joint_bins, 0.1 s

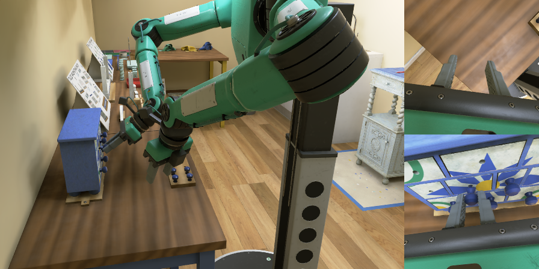R joints 75 14 -125 103 5 -73 -62, 576 2 129, 80 14 -58, 17 -99 0, 20. L joints 83 80 -123 134 -130 40 20, 390 297 185, 29 -31 -90, -74 -68 0, 46. Torso joints 857. Base. Camera 343 1092 625, -7 -92 -39, -100 7 1

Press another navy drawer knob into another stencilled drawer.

128 128 128 127 128 129 128 24 128 128 128 128 128 128 128 107 128 128 128 128
